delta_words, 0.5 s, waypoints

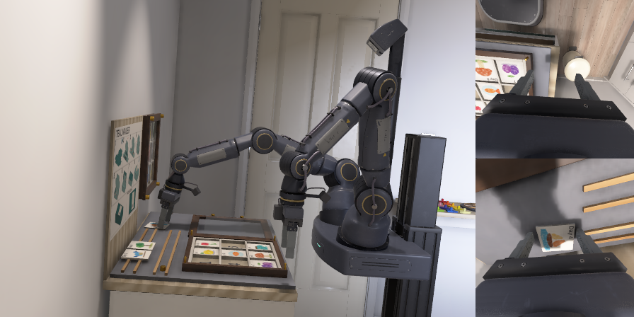R -235 456 1762, -20 98 2, -11 0 -99, 84. L 162 373 1258, -1 100 1, 3 1 -100, 81. Base. Camera 1332, 1 11 99, 100 -8 0

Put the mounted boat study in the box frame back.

R down 9 L right 0 B500500500
